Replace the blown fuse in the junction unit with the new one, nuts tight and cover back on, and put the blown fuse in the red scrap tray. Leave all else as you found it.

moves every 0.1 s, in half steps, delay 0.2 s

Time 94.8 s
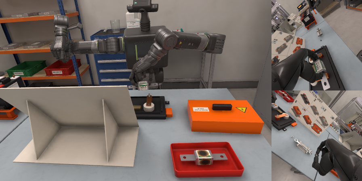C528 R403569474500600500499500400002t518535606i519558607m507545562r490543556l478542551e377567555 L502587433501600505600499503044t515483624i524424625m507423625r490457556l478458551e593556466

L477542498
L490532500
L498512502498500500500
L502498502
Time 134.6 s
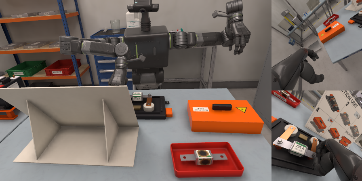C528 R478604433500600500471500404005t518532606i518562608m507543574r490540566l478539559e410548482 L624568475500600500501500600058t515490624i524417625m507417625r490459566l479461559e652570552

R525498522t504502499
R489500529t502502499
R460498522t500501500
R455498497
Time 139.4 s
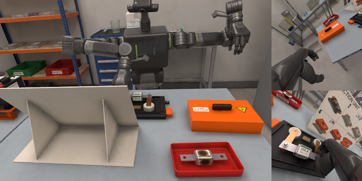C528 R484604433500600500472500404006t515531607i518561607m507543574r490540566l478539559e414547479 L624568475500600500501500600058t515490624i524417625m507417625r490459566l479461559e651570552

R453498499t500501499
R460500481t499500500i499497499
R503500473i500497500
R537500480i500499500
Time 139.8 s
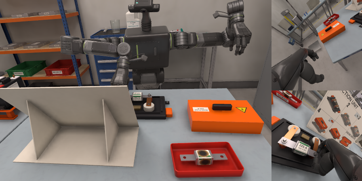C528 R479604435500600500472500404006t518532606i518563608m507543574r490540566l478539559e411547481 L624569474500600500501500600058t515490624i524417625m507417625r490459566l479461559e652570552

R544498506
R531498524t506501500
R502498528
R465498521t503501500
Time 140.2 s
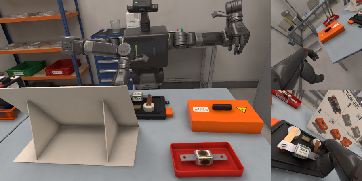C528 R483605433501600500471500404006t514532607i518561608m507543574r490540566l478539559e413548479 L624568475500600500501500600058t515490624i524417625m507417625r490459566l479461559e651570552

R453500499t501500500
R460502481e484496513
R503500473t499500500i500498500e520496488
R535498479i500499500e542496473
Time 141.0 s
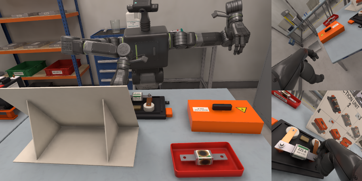C528 R480605432500600500471500404003t509534605i518561608m507543574r490540566l478539559e413547480 L624568474500600500501500600058t515490624i524417625m507417625r490459566l479461559e651570552

Rt508498501
Rt506499500
Rt501500500i500497499
Rt497501500i500496499
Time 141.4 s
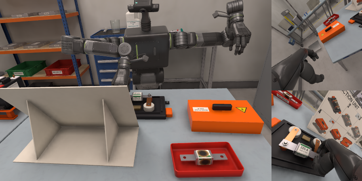C528 R482605434500600500472500404007t520532607i518564609m507543574r490540566l478539559e413547480 L625569474500600500501500600058t515490624i524417625m507417625r490459566l479461559e652570552

hold
R496490503t497494501i500503498
R495472505t498493501
R485454505500498500500t499495500i500504499
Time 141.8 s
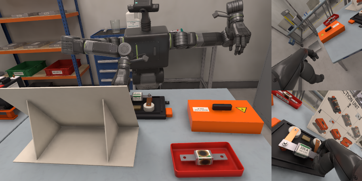C528 R482605434500600500471500404007t519532607i518563609m507543574r490540566l478539559e413547480 L624569474500600500501500600058t515490624i524417625m507417625r490459566l479461559e652570552

R471444510500490500500
R454442515500484500500t500500499i500501501
R439438520500478500500
R438440518500478500500
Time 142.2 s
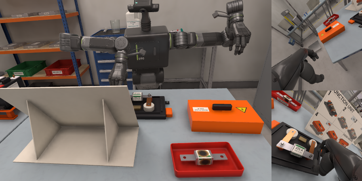C528 R478596435500600500475500403014t517526607i518567607m507543574r490540566l478539559e410544483 L624569474500600500501500600058t515490624i524417625m507417625r490459566l479461559e652570552

R448450516498482500500
R467468511500488500500
R483484505500494500500
hold
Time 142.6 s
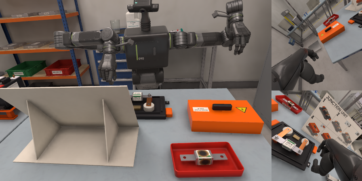C528 R468586438500600499488499401014t517526606i518568608m507543574r490540566l478539559e399543494 L624568475500600500501500600058t515490624i524417625m507417625r490459566l479461559e652570552

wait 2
Rt500500501i499501502m500500501
Rt501494509i499509511m499501512
Rt500481517i501523517m498511532
Rt500470515i503531512m499539545
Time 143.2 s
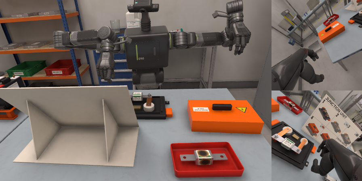C528 R467585438500600500490500401014t517526607i517568608m507543575r490540566l478539559e397544496 L624568474500600500501500600058t515490624i524417625m507417625r490459566l479461559e652570552

Rt498471506i505524504m501559535
Rt498481500i506511500m502543516
Rt498491499i504504500m501524502
Ri502503500m500510500
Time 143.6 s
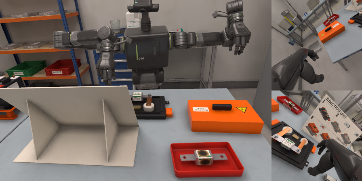C528 R467585438500600500490500401078t517497624i519600625m505580623r490540566l478539559e397544496 L624568474500600500501500600058t515490624i524417625m507417625r490459566l479461559e652570552

hold
hold
R469502508t500505502i500495501m500493500
R436504515t500510501i500490500m500488499
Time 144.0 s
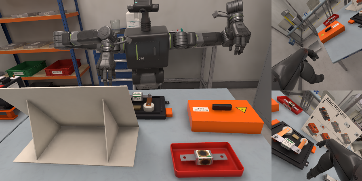C528 R467585438500600500490500401096t515488623i523605625m506605626r490540566l478539559e397544496 L624568474500600500501500600058t515490624i524417625m507417625r490459566l479461559e652570552

R404506521t500512501i500490500m500489500
R393506523t500511500i501493499m500489500e438534590
R389508524i501492499m500488500
R387508525i500489500m500488500
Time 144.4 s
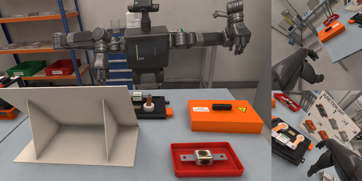C528 R457586441500600500490500401083t515496624i523593626m506595625r490540566l478539559e390548504 L624569474500600500501500600058t515490624i524417625m507417625r490459566l479461559e652570552

R389508524t500503498i500489500m500488500
R389508524t500508500i500488500m500488500
R389510524502502500500t500512500i500488500m500488500
R390516522t500512500i500495500m500495500
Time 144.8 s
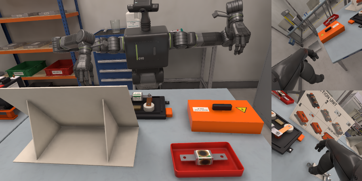C528 R435587445500600500490500401062t515504624i524582626m506580625r490540566l478539559e380556523 L624568475500600500501500600058t515490624i524417625m507417625r490459566l479461559e652570552

R402536519t500511500i500494500m500496500
R420558516t500510500
R451568510t500502499i500496499m500496499
R478558504t500501500i500499500m500499500
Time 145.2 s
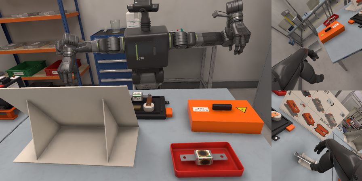C528 R414591450501600500489500401037t515518624i524571626m506570625r490540566l478539559e377564539 L624568475500600500501500600058t515490624i524417625m507417625r490459566l479461559e652570552

R496536501t500501500
Rt500506500i500498500m500499500r500500499l500500499
Rt500502500i500501500m500501500r500500501l501500500
Rt500501500i500501500r500500501
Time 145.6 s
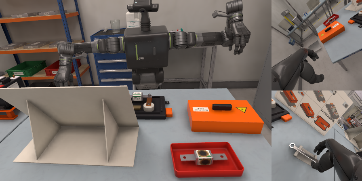C528 R407602452501600501489501401030t515522624i524568625m506567625r490540566l478539559e376567546 L624568475500600500501500600058t515490624i524417625m507417625r490459566l479461559e652570552

Rl500500501
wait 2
R502500498
hold
R502500498
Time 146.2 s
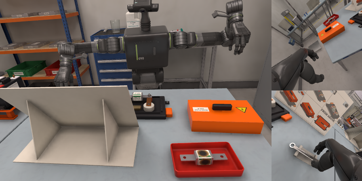C528 R408603451500600500489500401028t515525624i524568625m506568625r490540566l478539560e376567546 L624568475500600500501500600058t515490624i524417625m507417625r490459566l479461559e652570552

hold
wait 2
R500520500
R500538500498500502500
R500544500
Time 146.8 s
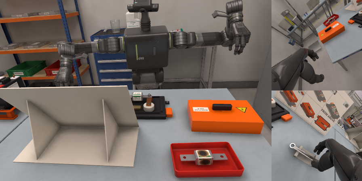C528 R408603451500600500489500401028t515525624i524568625m506568625r490540566l478539560e376567545 L624568475500600500501500600058t515490624i524417625m507417625r490459566l479461559e652570552

R500534498
R500528500
R500524500
R500514500
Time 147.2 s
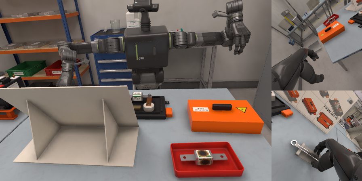C528 R408611451499600500489500401028t515525624i524568625m506568625r490540566l478539560e376567546 L624568475500600500501500600058t515490624i524417625m507417625r490459566l479461559e652570552

hold
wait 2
R500496500t500501500
R500488500t500503500i500498500m500497500
R500486500t500504499m500498499
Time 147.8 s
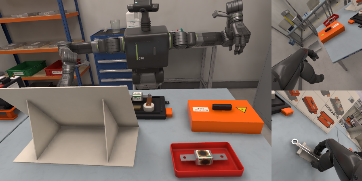C528 R408612451499600499489499401028t515525624i524568625m506568625r490540566l478539560e376568547 L624568475500600500501500600058t515490624i524417625m507417625r490459566l479461559e652570552

Rt501512497i499494499m500494498r500500497l501500498
Rt500501500i500498500m500498500r499500500l501500500
Rt500501500i500499500m500499500r499500500
Rt500508498i500495499m500496499r500500498l500500499
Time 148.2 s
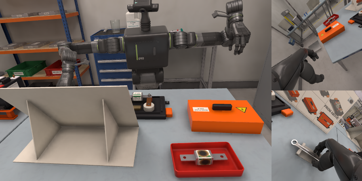C528 R408611451499600500489499401020t515530623i523565625m506565624r490540566l479539559e376568547 L624568475500600500501500600058t515490624i524417625m507417625r490459566l479461559e652570552

Rt501511497i499494498m500495498l500500497
Rt499496501i500500501m500500501r500500501l500500501
Rt500498501i500501500r500500502l500500502
Rt501507498i500496499m500497499r500501499l500500499
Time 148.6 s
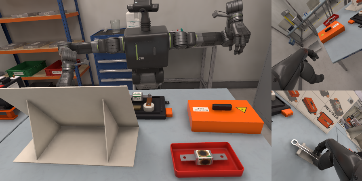C528 R408611451499600500489500401011t516536622i523561624m506562624r490540564l479539558e376568547 L624568475500600500501500600058t515490624i524417625m507417625r490459566l479461559e652570552

Rt502518494i499491497m500491496r500500497l501500497
Ri499491497r500500497
Rr500500497l501501498
Rm499492497r500500497l501501498
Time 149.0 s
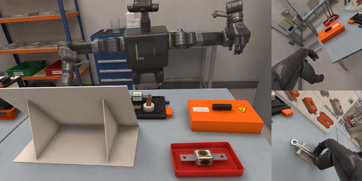C528 R408611451499600500489500401010t516536622i523561624m506561624r490541563l479539557e376568547 L624568475500600500501500600058t515490624i524417625m507417625r490459566l479461559e652570552

Rt501515495i498491498l500500498
Rr500501497l500500498
hold
R500498498t502516494i499490497m500492497r500501497l500501498
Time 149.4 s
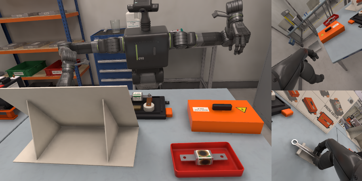C528 R408611451499600500489500401009t516536623i523560625m506561624r490540560l479540555e376567547 L624568475500600500501500600058t515490624i524417625m507417625r490459566l479461559e652570552

R500496498
R500492498
R500488500r500501499l500501499
R500482500
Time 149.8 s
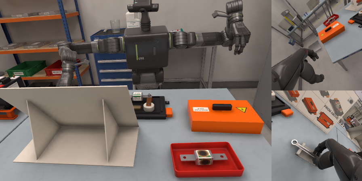C528 R408610451499600500489500401009t515536623i523560625m506560624r490541557l478541552e376567546 L624568475500600500501500600058t515490624i524417625m507417625r490459566l479461559e652570552

R500478500
R500482500t501514495m500493497r499501499
Ri499495498m500496499
Rt499489505i501504502m500505504r500498510l501497508
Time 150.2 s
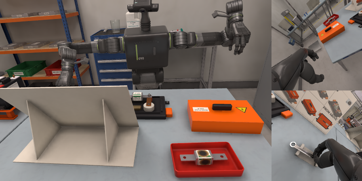C528 R408607451499600500489499401000t516546620i523554624m506554622r490542556l478542551e376567546 L624568475500600500501500600058t515490624i524417625m507417625r490459566l479461559e652570552

Rt499494503i500501501m500503502r500498510
Rt499490503i501503501m500504502r500499505l500499504
Rm500502501r500500502l500500502
R500500500t500490501i501508500m500508501
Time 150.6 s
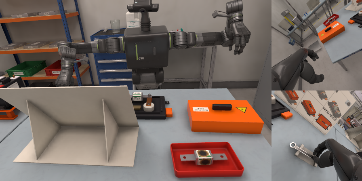C528 R408606451499600500489500401001t515540623i523557625m506556624r490540564l479539558e376567546 L624568475500600500501500600058t515490624i524417625m507417625r490459566l479461559e652570552

R500502498t500489501i500510500m500511500r500500502
R500490498502500498500i500509500
R500470500t500495500
R500466500
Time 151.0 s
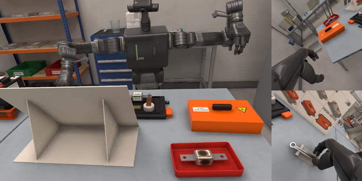C528 R408607451499600500489500401019t515530624i524564625m506564625r490540566l479539559e376567546 L624568475500600500501500600058t515490624i524417625m507417625r490459566l479461559e652570552

R500480500
hold
hold
R500520500498498500500
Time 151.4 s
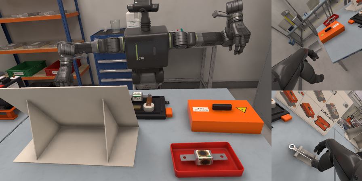C528 R408602451500600500489500401028t515526624i524568625m506569625r490540566l479539560e376567545 L624568475500600500501500600058t515490624i524417625m507417625r490459566l479461559e652570552

R500540502498496502500
R498548502
R498536500500498500500
R498530500
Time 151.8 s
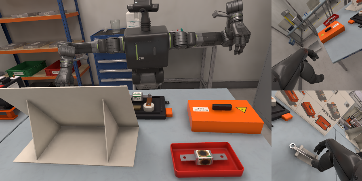C528 R408606451500600500490500400028t515525624i524569625m506569625r490540566l479539560e376567546 L624568475500600500501500600058t515490624i524417625m507417625r490459566l479461559e652570552

R500526500
R500516500
hold
hold
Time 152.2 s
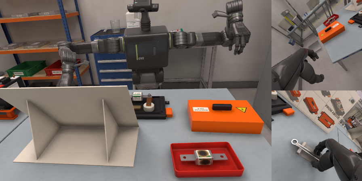C528 R408612451500600500491500400028t515525624i524568625m506569625r490540566l479539560e376567547 L624568475500600500501500600058t515490624i524417625m507417625r490459566l479461559e652570552

R500496500m500500501
R500488500t500503500i500499501m500498501
R500486500t500504500i500496500m500496500
Ri500499500m500498499
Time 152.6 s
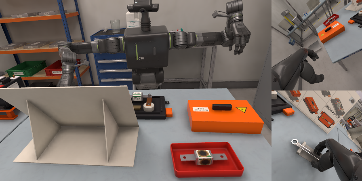C528 R408612451500600499491499400028t515525624i524568625m506569625r490540566l479539560e376568547 L624568475500600500501500600058t515490624i524417625m507417625r490459566l479461559e652570552

Rt501511498i499495499m500494498r500500498l500500498
Rt500501500i500499500m500499500r500499500l501500500
Rt500505498i500496499m500497499r500500499l500500499
Rt499498501i501500500m500500501r500500501l500500501
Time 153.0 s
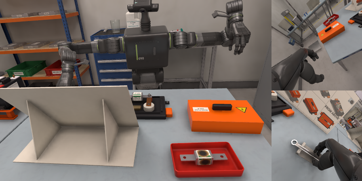C528 R408611452500600500491500400016t515533623i523564625m506563624r490540565l478539559e376567547 L624568475500600500501500600058t515490624i524417625m507417625r490459566l479461559e652570552

Rt500501500
Rt501507498i499497499m500497499r500500499l501500499
Rt502517495i498492498m500492497r500500497l501500497
Rt502517494i499491498m500491496
Ri499492498r500500497l501500497
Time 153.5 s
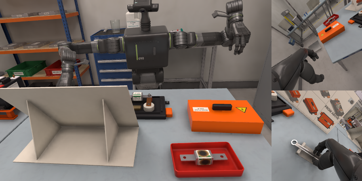C528 R408611451500600500491500400013t515534623i524563625m506562625r490540565l479539559e376567547 L624568475500600500501500600058t515490624i524417625m507417625r490459566l479461559e652570552

Rt501515494i499491497m499491496r500500497
Rl501501498
Rr500500497l500500498
Rl500500498
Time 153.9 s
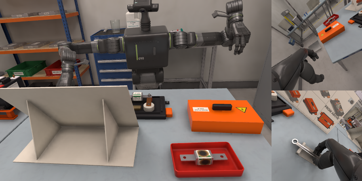C528 R408611451500600500491500400009t516537623i523561625m506561624r490540561l479539555e376567547 L624568475500600500501500600058t515490624i524417625m507417625r490459566l479461559e652570552

R500498500
R500494498r500501498l500501498
R500490498
R500484498
R500478500m500491497r500501499l500501499
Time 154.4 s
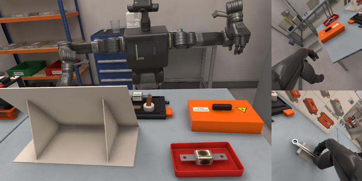C528 R408610451500600500491500400009t516537623i523561625m506561624r490540558l479540552e376567547 L624568475500600500501500600058t515490624i524417625m507417625r490459566l479461559e652570552

R500480500
R500488500
R500496500r499501499l500501500
hold
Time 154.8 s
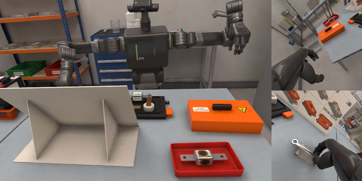C528 R408607451500600500491500400009t516537623i523561625m506561625r490541557l478541551e376567547 L624568475500600500501500600058t515490624i524417625m507417625r490459566l479461559e652570552

hold
R500468500
R504436497500498500500
R522416487498492500500
R548424476498486502500
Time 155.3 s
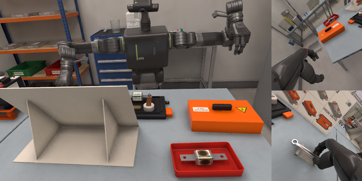C528 R408607451500600500491500400009t516537623i523561625m506561625r490542556l478542551e376567547 L624568475500600500501500600058t515490624i524417625m507417625r490459566l479461559e652570552

R578450462496478503500
R598480450496472503500
R608498446495468503500e513472414
R610500446495468503500e521470412
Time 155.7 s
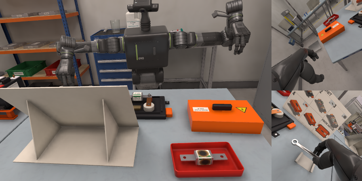C528 R416591447499600498499498400009t516537623i523561625m506561625r490542556l478542551e377564538 L624568475500600500501500600058t515490624i524417625m507417625r490459566l479461559e652570552

R610496446493466504500e526470413
R610500448495466503500
R608498446495466503500
R604500449495468503500t500515494r500501500
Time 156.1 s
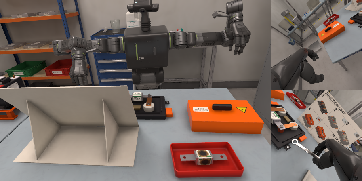C528 R437591436497600494521495402009t516537623i523561625m506561625r490542556l478542551e381558520 L624568475500600500501500600058t515490624i524417625m507417625r490459566l479461559e652570552

R584506459494474501500
R560512472494482501500
R528510486
hold
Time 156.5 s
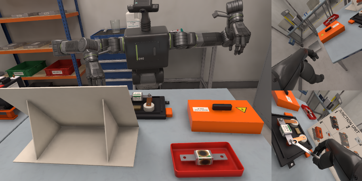C528 R457592426496599491542493409009t515537623i523561625m506561625r490543556l478542551e389555503 L624568474500600500501500600058t515490624i524417625m507417625r490459566l479461559e652570552

R498498502500500498500
hold
hold
R500504502499502504500
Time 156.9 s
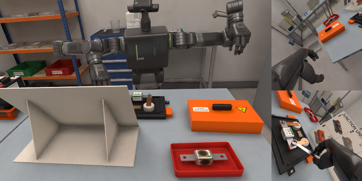C528 R461593424496599489545492411009t515537623i523561624m506561625r490543556l478542551e390556501 L624568474500600500501500600058t515490624i524417625m507417625r490459566l479461559e652570552

R502510502496502509500
R505510503494502511500
R505506503494502511500
R507502503496500509500
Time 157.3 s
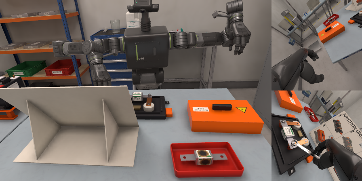C528 R461594424494599488545492411009t515537623i523561624m506561625r490543556l478542551e391556500 L624568474500600500501500600058t515490624i524417625m507417625r490459566l479461559e652570552

R504502501496500509500
R501500504
R497500507499500504500
R495500505
